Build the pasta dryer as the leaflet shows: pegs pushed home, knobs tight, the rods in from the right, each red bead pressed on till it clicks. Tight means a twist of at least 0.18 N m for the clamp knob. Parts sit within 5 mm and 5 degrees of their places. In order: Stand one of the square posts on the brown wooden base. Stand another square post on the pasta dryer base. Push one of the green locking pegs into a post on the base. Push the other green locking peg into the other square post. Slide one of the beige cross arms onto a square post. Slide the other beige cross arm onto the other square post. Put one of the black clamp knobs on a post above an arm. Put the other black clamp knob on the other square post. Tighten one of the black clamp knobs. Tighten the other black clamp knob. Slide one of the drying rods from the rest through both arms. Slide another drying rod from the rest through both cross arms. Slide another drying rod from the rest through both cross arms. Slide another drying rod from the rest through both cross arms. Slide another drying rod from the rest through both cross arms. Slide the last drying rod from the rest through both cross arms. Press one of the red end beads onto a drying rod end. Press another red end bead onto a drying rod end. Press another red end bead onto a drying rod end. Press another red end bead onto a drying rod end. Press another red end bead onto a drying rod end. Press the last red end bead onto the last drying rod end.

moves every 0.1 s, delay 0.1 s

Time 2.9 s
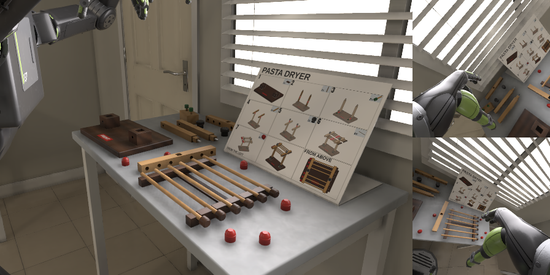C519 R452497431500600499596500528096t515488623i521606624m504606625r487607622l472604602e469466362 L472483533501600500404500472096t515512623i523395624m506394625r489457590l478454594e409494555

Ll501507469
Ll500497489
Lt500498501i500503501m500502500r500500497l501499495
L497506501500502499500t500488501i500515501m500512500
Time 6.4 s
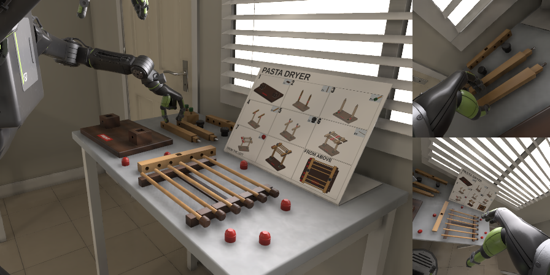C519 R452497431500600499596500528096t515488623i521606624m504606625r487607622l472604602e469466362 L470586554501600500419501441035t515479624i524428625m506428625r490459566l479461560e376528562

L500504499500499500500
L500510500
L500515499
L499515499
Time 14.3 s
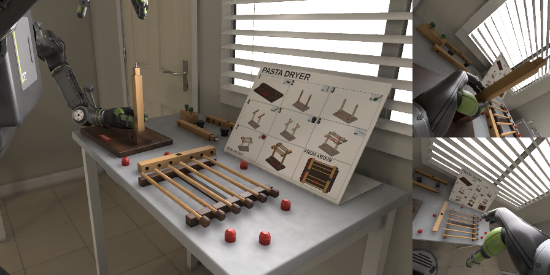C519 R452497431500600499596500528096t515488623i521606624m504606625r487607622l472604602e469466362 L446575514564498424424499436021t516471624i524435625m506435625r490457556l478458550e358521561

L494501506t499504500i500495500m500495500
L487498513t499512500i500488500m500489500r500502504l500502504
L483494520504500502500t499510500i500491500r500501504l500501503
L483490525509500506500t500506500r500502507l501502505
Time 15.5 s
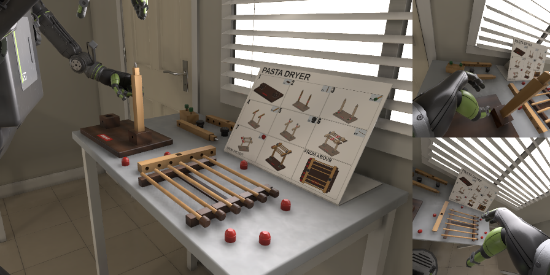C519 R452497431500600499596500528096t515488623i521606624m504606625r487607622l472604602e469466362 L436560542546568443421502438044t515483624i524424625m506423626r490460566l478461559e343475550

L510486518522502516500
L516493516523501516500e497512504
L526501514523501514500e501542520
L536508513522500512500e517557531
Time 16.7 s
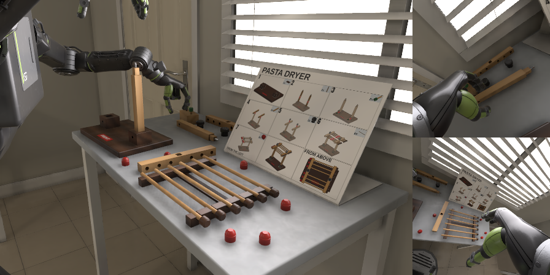C519 R452497431500600499596500528096t515488623i521606624m504606625r487607622l472604602e469466362 L480579552512599501420510441044t515483624i524424625m506423626r490460566l479461559e379540557

L530521495506500501500
L521514495504500501500
L510508497e512504496
L503502498
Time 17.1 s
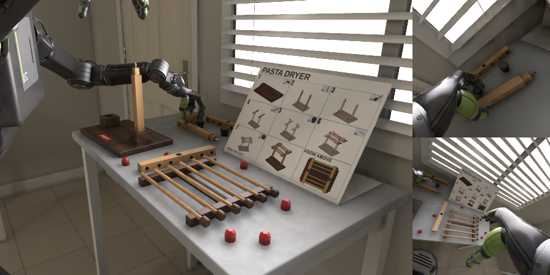C519 R452497431500600499596500528096t515488623i521606624m504606625r487607622l472604602e469466362 L490586551510599507420512441044t515483624i524424625m506423626r490460566l479461559e389546553

hold
hold
hold
hold
hold
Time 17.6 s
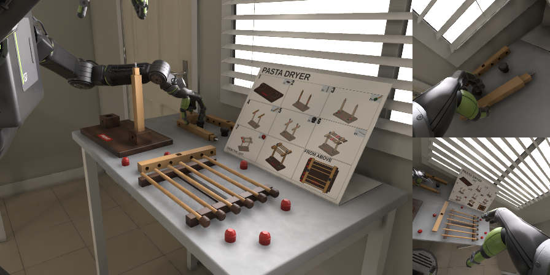C519 R452497431500600499596500528096t515488623i521606624m504606625r487607622l472604602e469466362 L490586551510599507420512441044t515483624i524424625m506423626r490460566l479461559e390546553

L500504499501501499500
L500510499
L500514499
L501514500
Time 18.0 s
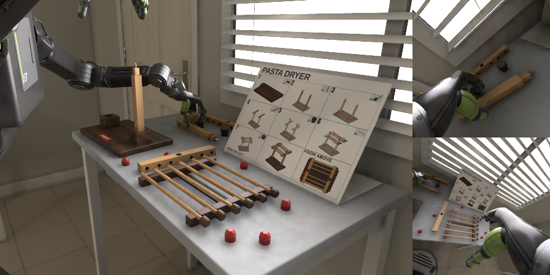C519 R452497431500600499596500528096t515488623i521606624m504606625r487607622l472604602e469466362 L490590552511599507420513442044t515483624i524424625m506423626r490460566l479461559e389548552

L501513500
L501510499
L500505499
hold
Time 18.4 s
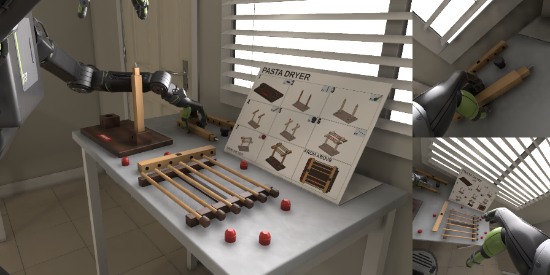C519 R452497431500600499596500528096t515488623i521606624m504606625r487607622l472604602e469466362 L491595552511599507420513442044t515483624i524424625m506423626r490460566l479461559e389549551

L499499499
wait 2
Lt500488500i500511500m500512500
hold
Lt500489500i500511500m500513500
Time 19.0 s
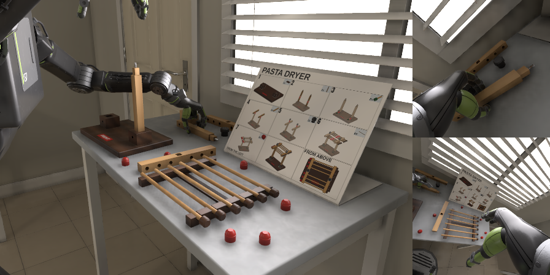C519 R452497431500600499596500528096t515488623i521606624m504606625r487607622l472604602e469466362 L491595552511599507420513442027t515474624i524432625m506432626r490460566l479461559e389549551

Lt500497500i500504500m500506499
Lt500502500m500501499
Lt501492498i499503499m500504498r500500499l500500499
Lt501483495i498506498m500508497r500500497l500500497
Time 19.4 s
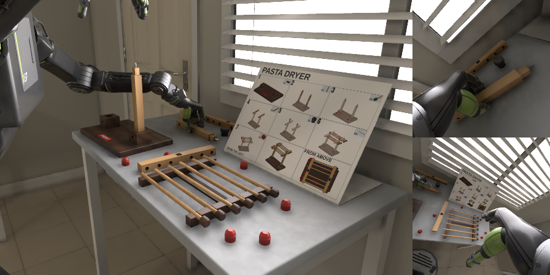C519 R452497431500600499596500528096t515488623i521606624m504606625r487607622l472604602e469466362 L491595552511599507420513442021t515473624i524436625m506436625r490460566l479461559e389549551

Lt502476492i498509497m499511496
L498493499t502478493i499509497r500500497l501499497
L496484498499500499500i499510497m499512496r500500497
L488473500495500497500l501499498
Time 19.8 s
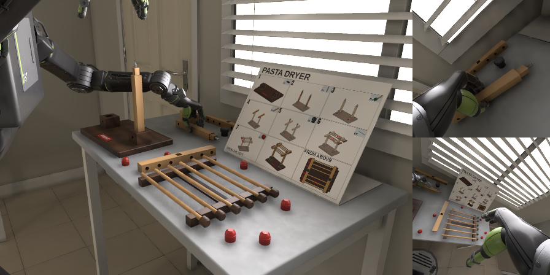C519 R452497432500600499596500528096t515488623i521606624m504606625r487607622l472604602e469466362 L490592552512599507420513442019t515470624i524436625m506437625r490460562l479460555e389548552

L475466503488500494500r500500497l500500498
L464463506483500490500
L458462507480500488500t501478492m500511495r500499497l500500498
L458465507479500489500
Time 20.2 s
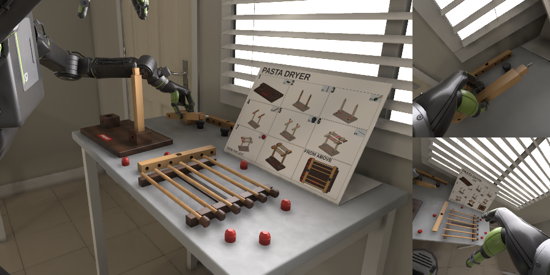C519 R452497432500600499596500528096t515488623i521606624m504606625r487607622l472604602e469466362 L477578553524596485421510439018t515471624i523437625m506437626r490460559l479460553e369534560

L461467505480500489500
L465470502481500490500r500499498l500499499e468405501
L467475501482500491500e481412492
L467478504484499490500
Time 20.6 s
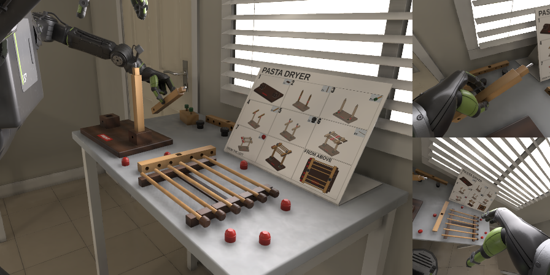C519 R452497431500600499596501528096t515488623i521606624m504606625r487607622l472604602e469467362 L461566555538583459422504437018t515470624i523436625m506437626r490458556l478459551e354497561

L466479504485499489500r500498499l500499499e509423481
L459480503483499487500
L451480500481499485500
L446482500481499483500
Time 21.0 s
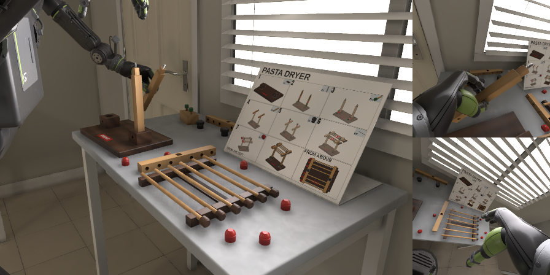C519 R453497431500600499596501528096t515488623i521606624m504606625r487607622l472604602e469467362 L444556556553562442425504434018t515470624i523436625m506437626r490457556l478458551e356471553

L445485499482498481500
L444489498482498481500
L445492496483498481500
L448496496484498481500
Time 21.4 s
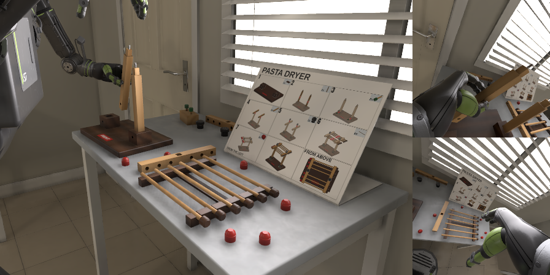C519 R452497432500600499596500528096t515488623i521606624m504606625r487607622l472604602e469467362 L421550556569529433429507430018t515470624i523436625m506437626r490457556l478458551e350473552

L455500496486498483500
L471509496491499489500
L488514496496500495500
L497511497498501498500
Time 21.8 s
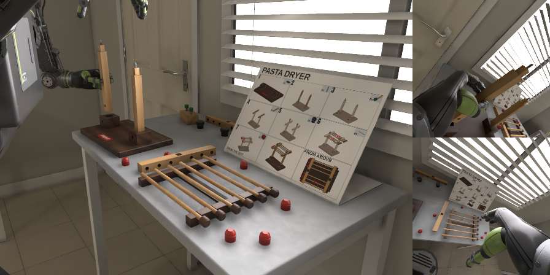C519 R452497431500600499596500528096t515488623i521606624m504606625r487607622l472604602e469467362 L408552555574507433433509427018t515470624i523436625m506437626r490457556l478458551e349483555

hold
hold
hold
hold
hold
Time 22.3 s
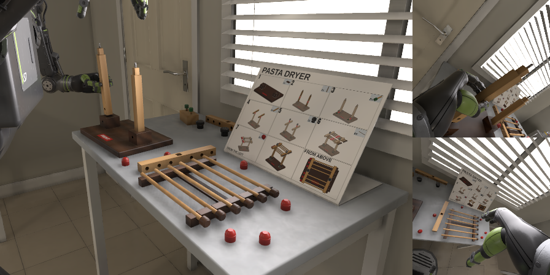C519 R452497431500600499596500528096t515488623i521606624m504606625r487607622l472604602e469467362 L408554555573506432432509427018t515470624i523436625m506437626r490457556l478458551e349484556

L500501502
L501503504
L501503502
L500502500
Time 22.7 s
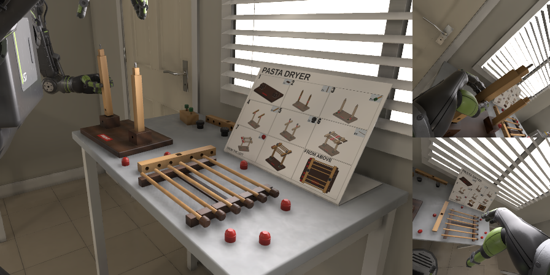C519 R452497432500600499596500528096t515488623i521606624m504606625r487607622l472604602e469467362 L408555556573506432432509427018t515470624i523436625m506437626r490457556l478458551e349486557

L500500498
L499499497
L499499497
L499499497
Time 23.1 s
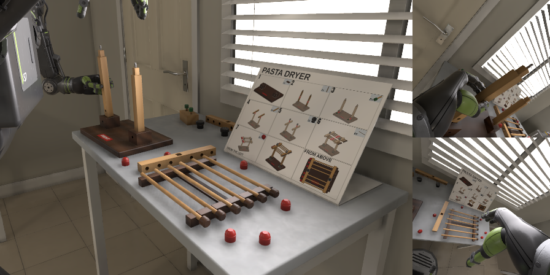C519 R452497431500600499596500528096t515488623i521606624m504606625r487607622l472604602e469467362 L408555556573506432432509427018t515470624i523436625m506437626r490457556l478458551e349486557

L500499497
L500499497
L500500498
L499502499t501479493
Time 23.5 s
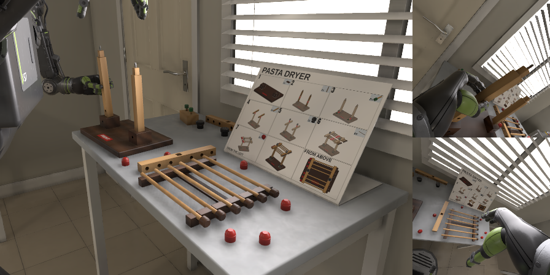C519 R452497431500600499596500528096t515488623i521606624m504606625r487607622l472604602e469467362 L408556555573506432432509427018t515470624i523436625m506437626r490457556l478458551e349486557

L499504499
L500504500
L500502500
L500500499
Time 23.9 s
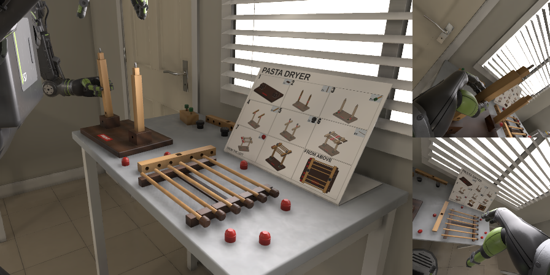C519 R452497432500600499596500528096t515488623i521606624m504606625r487607622l472604602e469467362 L408558556573506432432509427018t514470624i523437625m506437626r490457556l478458551e349488557

hold
hold
L500502502497499500500
L501507505494499501500
L501512506493500501500
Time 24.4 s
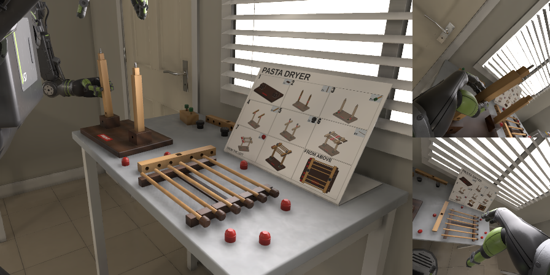C519 R452497431500600499596500528096t515488623i521606624m504606625r487607622l472604602e469467362 L408559556574504432432507427018t514470624i523437625m506437626r490457556l478458551e349490558

L501515505493500501500
L500514503
L500511500499499500500
L500506498
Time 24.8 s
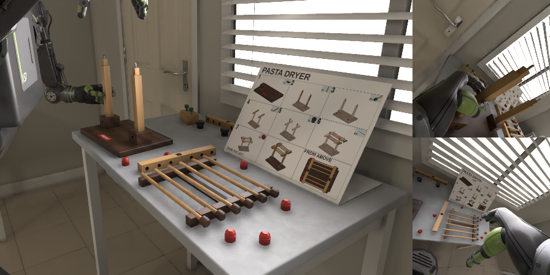C519 R452497432500600499596500528096t515488623i521606624m504606625r487607622l472604602e469467362 L408565559574500432432500426018t515470624i523437625m506437626r490457556l478458551e350497560

hold
L499500499
hold
hold
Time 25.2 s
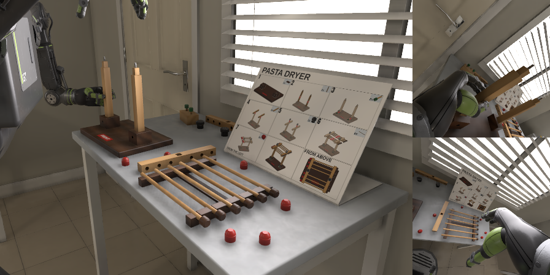C519 R452497431500600499596500528096t515488623i521606624m504606625r487607622l472604602e469467362 L408566559574500433433500426018t515470624i524437625m506437626r490457556l478458551e350497560

L500501499t500484495i499507498m500509496
Lt500495499i500502500m500503499
Lt500501500i500499500m500499500
L498501500t500503500i500497500m499497500
L493500505t499504500i500495500m500495500
L489498511t499512500i500488500m500487500r500502504l500502503
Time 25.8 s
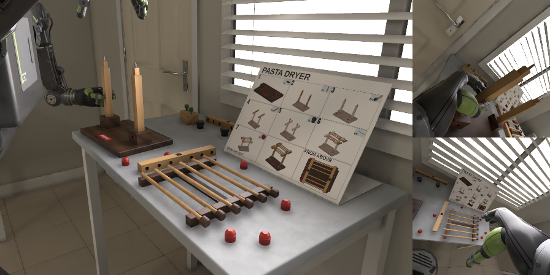C519 R452497431500600499596500528096t515488623i521606624m504606625r487607622l472604602e469467362 L408566559574500433433500426024t516473624i524434625m506434626r490457556l478458551e350498560

L492499519503500503500t499509500i500491500m500490500l500501503
L500502524505499506500t500506500r500502507l501502505
L518504525508498509500r500500504l501501503
L535506523511497511500r500500502l501502503
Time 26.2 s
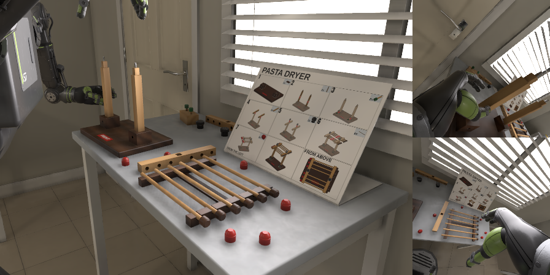C519 R452497431500600499596500528096t515488623i521606624m504606625r487607622l472604602e469467362 L406568568574508433433500426044t515483624i524424625m506424626r490459562l478460555e350496560

L544506521510497511500r500500502l501501503
L546505519508498510500
L547503517507498508500r500500502
L547502516505498506500r500500502l500500501
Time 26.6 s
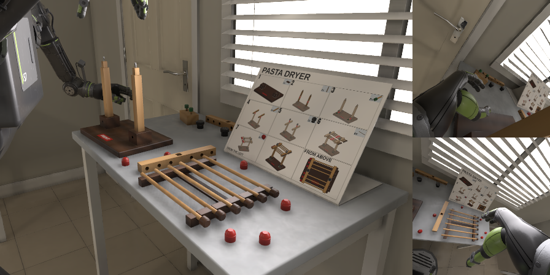C519 R452497431500600499596500528096t515488623i521606624m504606625r487607622l472604602e469467362 L425571578573527438435500424044t515483624i524424625m506423626r490459564l479461558e351497560

L547502516504499505500
L548502516504499505500r500501501
L547502516505499505500
L547502516505498504500
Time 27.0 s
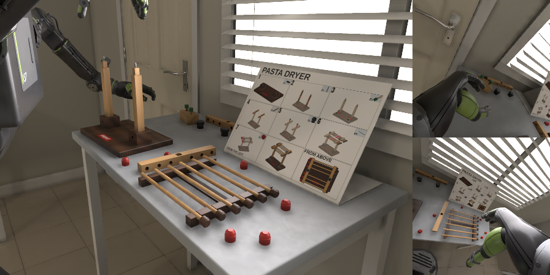C519 R452497432500600499596500528096t515488623i521606624m504606625r487607622l472604602e469467362 L446573586572537441436500423044t515483624i524424625m506423626r490460566l479461559e355508562

L547502516504498504500
L547502516504498504500
L545502516504498504500
L541502513504499504500
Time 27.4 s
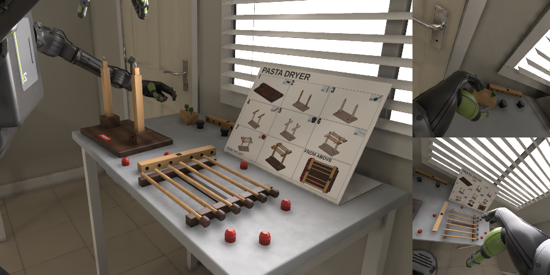C519 R452497432500600499596500528096t515488623i521606624m504606625r487607622l472604602e469467362 L467575593570544444438500422044t515483624i524424625m506423626r490460566l479461559e365523562

L531501509503499503500
L520500505502499502500
L509499502
hold
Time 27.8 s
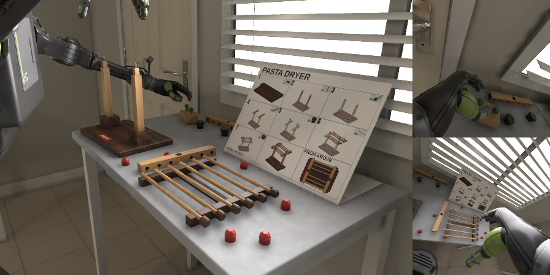C519 R452497431500600499596500528096t515488623i521606624m504606625r487607622l472604602e469466362 L479576598569549446438500421044t515483624i524424625m506423626r490460566l479461559e374527562

hold
hold
hold
hold
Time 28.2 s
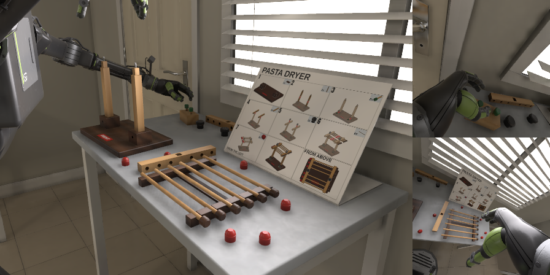C519 R452497431500600499596500528096t515488623i521606624m504606625r487607622l472604602e469466362 L479576598569549447438501421044t515483624i524424625m506423626r490460566l479461559e374527562

Lt500503500i499495501m500505498
Lt500512502i497486502m499518487
Lt500521500i494477500m499530468
Lt500522498i494480498m500525459
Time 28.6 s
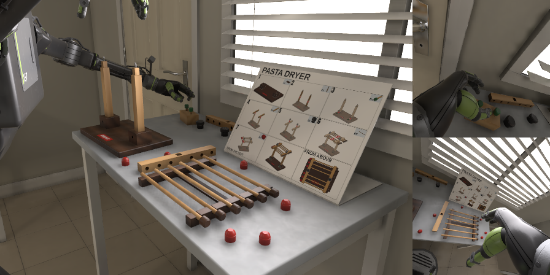C519 R452497431500600499596500528096t515488623i521606624m504606625r487607622l472604602e469466362 L479576598569549447438501421054t515495626i521409627m505444609r490460566l479461559e374527562

Lt500517497i494486496m501513469
Li497493498m501501484
Lm501500492
hold
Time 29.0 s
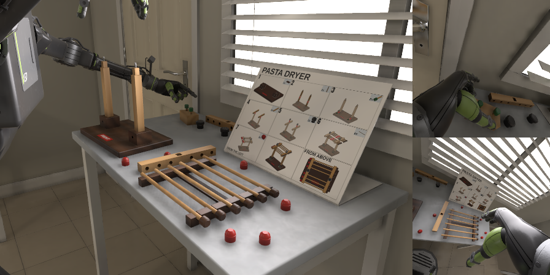C519 R452497431500600499596500528096t515488623i521606624m504606625r487607622l472604602e469466362 L479576598569549447438501421072t515512623i515394624m506456577r490460566l479461559e374527562

hold
L500499498t500489502i500506502
Lt500483502i500512502
L499499498t500485501i500512501
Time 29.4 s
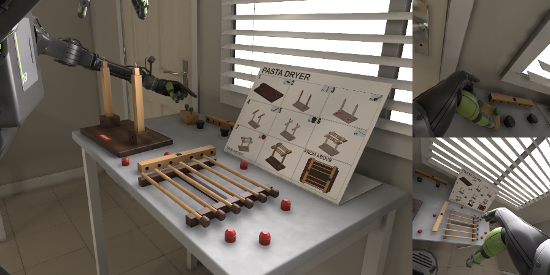C519 R452497431500600499596500528096t515488623i521606624m504606625r487607622l472604602e469466362 L479576598569549447438501421059t515502625i515401626m506456575r490460566l479461559e374527562

L499500499t500490500i500511500
L499503498500500501500t500490500i500510500
L499507496t500487500i500511500
L498511496500500501500t500488500i500511500
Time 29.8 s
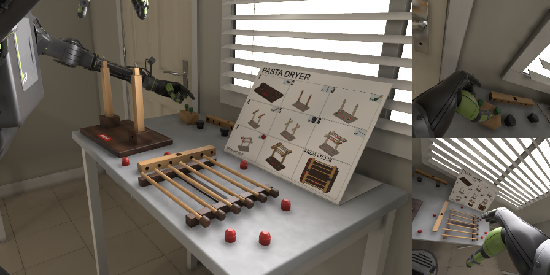C519 R452497431500600499596500528096t515488623i521606624m504606625r487607622l472604602e469466362 L479578597568550446438500421036t515488625i515416626m506456575r490460566l479461559e375528562

L498513497t500491500i500511500
L499512498t500500499i500503499
L499510499t500493499i500509499m500500498r500500498l500499499
L499505499t500499500i500503500m500500499r499500500l500499500
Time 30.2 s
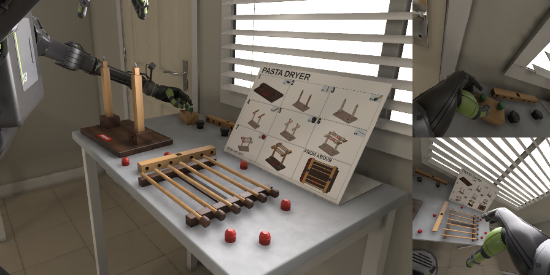C519 R452497431500600499596500528096t515488623i521606624m504606625r487607622l472604602e469466362 L479584597568550446438499421024t515480624i515426625m506456574r490460566l479461559e376531561

Lt501493499i501509499m500500498r500500499l500500499
Lt500501500i500499500m500500501r500500501l500500501
hold
hold
